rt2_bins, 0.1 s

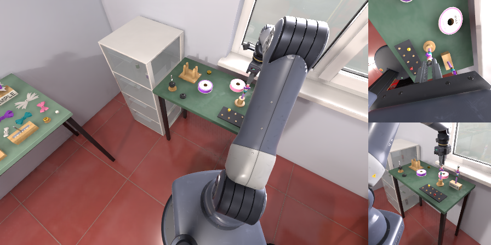R 575 -247 182, 0 0 -100, 72 -69 0, 13. Base. Camera 10 145 755, 53 -6 -85, -11 -99 0

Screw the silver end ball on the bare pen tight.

0 128 128 128 128 128 84 254 128 128 128
